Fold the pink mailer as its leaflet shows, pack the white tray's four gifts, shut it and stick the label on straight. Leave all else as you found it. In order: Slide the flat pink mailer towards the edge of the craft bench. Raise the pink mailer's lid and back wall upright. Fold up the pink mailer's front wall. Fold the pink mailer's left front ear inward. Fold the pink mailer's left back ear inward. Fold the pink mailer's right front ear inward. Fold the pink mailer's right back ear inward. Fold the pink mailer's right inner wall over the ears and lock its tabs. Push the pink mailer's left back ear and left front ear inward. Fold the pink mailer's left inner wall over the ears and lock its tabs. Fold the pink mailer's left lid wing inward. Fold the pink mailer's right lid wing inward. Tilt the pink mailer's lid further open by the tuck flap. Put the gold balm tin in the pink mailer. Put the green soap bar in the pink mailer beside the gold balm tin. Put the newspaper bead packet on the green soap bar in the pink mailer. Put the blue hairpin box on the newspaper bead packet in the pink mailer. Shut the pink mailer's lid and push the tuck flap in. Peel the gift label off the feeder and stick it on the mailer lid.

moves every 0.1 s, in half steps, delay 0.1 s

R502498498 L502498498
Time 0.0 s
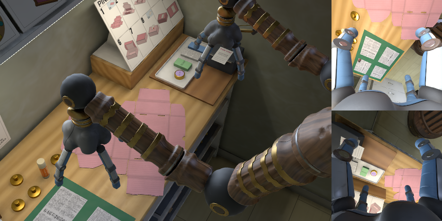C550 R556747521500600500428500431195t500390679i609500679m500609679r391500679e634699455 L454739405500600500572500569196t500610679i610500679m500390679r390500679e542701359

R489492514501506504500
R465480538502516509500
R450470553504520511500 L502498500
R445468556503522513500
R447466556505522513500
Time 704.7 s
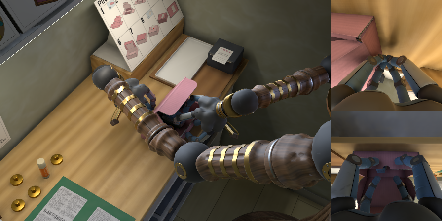C550 R530777470446578532417456467067t500457679i544500679m500544679r457500679e656734499 L490783490547584527416552482000t500507680i509498681m500489679r490498680e526720391

R525466487495502493500
R517456487495502493500e492510480
R513450488496502491500e485514472
R508448493496502491500e478516471
R501448494496500491500e472518468
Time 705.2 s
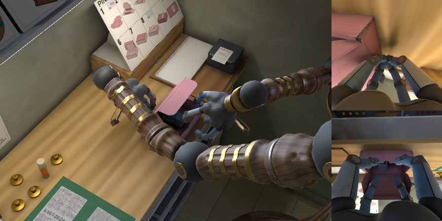C550 R536767466452582530413460470067t500457679i544500679m500544679r457500679e656735497 L490783490547584527416552482000t500507680i509498681m500489679r490498680e526720391

R498446498496500491500e467520462
R498446498496500491500e464522456
R498448500497500493500e461522451
R498450500497502493500e460520447
R496458499497502493500
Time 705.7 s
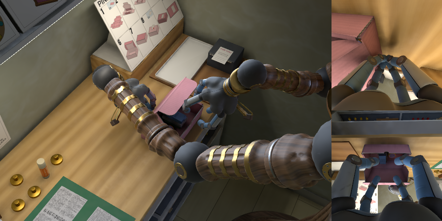C550 R536753466458587525411466472067t500457679i544500679m500544679r457500679e647741487 L490783490547584527416552482000t500507680i509498681m500489679r490498680e526720391

R494466501497500493500e464520431
R493472503497500495500e469528393
R494482501e479526367
R494490501502502498500e483518357
R495490503502502498500e477506356
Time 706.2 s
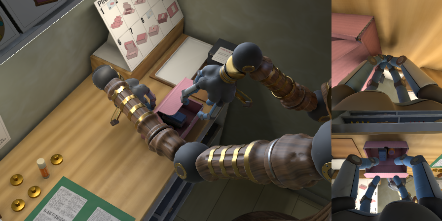C550 R535744466463591521409469473067t500457679i544500679m500544679r457500679e639747462 L490783490547584527416552482000t500507680i509498681m500489679r490498680e526720391

R497492503500502498500e474498374
R497494503e475494407
R495494505502502498500e474490429
R493492503e472488439
R493490503e472488449
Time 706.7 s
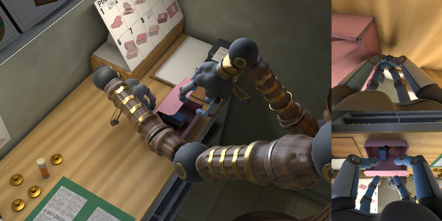C550 R533742468466592521408471474067t500457679i544500679m500544679r457500679e632747433 L490783489547584527416552482000t500507680i509498681m500489679r490498680e526720391

R495490503500500500500
R495490505500500498500
R490490508500500498500e461482455
R479492514499502496500e440468434
R467492520497502495500e425458431
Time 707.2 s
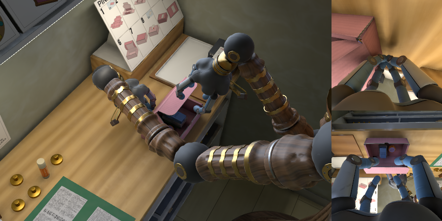C550 R531740469467592520408473473067t500457679i544500679m500544679r457500679e624743420 L490783489547584527416552482000t500507680i509498681m500489679r490498680e526720391

R461494520498500498500e425458441
R460498524500500498500e429458450
R458498526500500498500e427454458
R464498523500502498500e441460471 L502498500
R483498513e470480487
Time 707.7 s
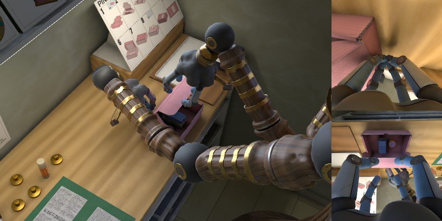C550 R520739475471594517406476474067t500457679i544500679m500544679r457500679e604731405 L490783489547584527416552482000t500507680i509498681m500489679r490498680e526720391

R500498502
hold
hold
hold
hold
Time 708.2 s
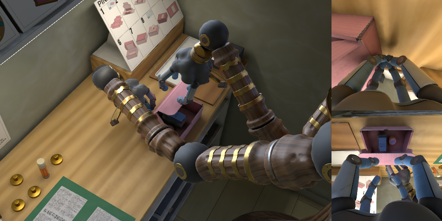C550 R518739477471594518406476475067t500457679i544500679m500544679r457500679e600729403 L490783489547584527416552482000t500507680i509498681m500489679r490498680e526720391

R502500500
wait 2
R499508504e495494495
R497518505e494492489
R500520502e495492487
R502520498e497492485
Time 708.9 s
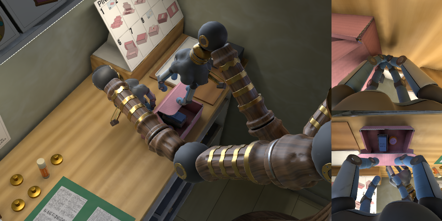C550 R517741478471594518406476475067t500457679i544500679m500544679r457500679e600728402 L490783489547584527416552482000t500507680i509498681m500489679r490498680e526720391

R507518495498500498500e499490484
R511516494e499490484
R516516493498500498500e504492480
R516518493e506494483
R514518493i500500499e509498488
